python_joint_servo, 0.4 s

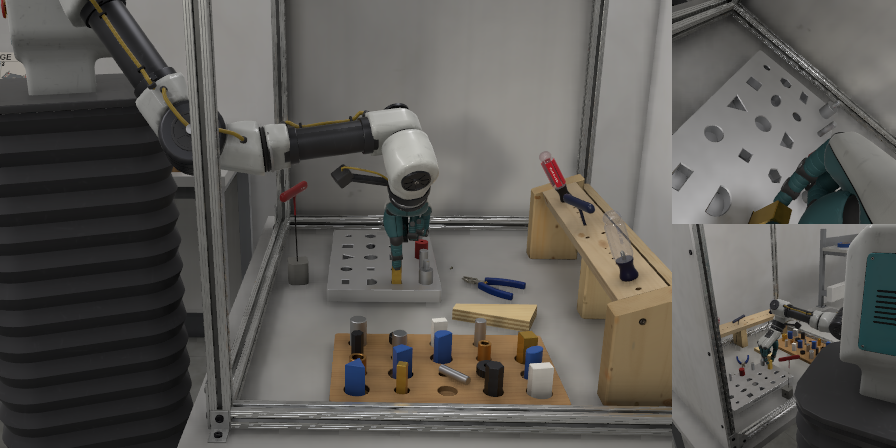R joints 23 29 71 64 -87 -77, 471 -347 846, 2 2 -100, 36 93 3, 3, tips 15 34 124, 16 60 125, 7 45 63, -10 42 56, -22 42 51. Torso joints 439. Base. Camera 0 -1470 1315, 29 90 -32, 95 -31 -1
arm.servo_j([0.394, 0.502, 1.241, 1.116, -1.513, -1.350])
arm.gripper.move(0.003)
arm.move_thumb(0.015, 0.034, 0.124)
arm.move_index(0.016, 0.060, 0.125)
arm.move_middle(0.007, 0.045, 0.063)
arm.move_ring(-0.010, 0.042, 0.056)
arm.move_little(-0.022, 0.042, 0.051)
torso.move(0.439)
base.move(0.000, 0.000, 0.000)

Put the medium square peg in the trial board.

arm.servo_j([0.401, 0.490, 1.199, 1.105, -1.496, -1.381])
arm.gripper.move(0.000)
arm.move_thumb(0.016, 0.047, 0.119)
arm.move_index(0.018, 0.048, 0.121)
arm.move_ring(-0.011, 0.042, 0.056)
arm.move_little(-0.021, 0.041, 0.051)
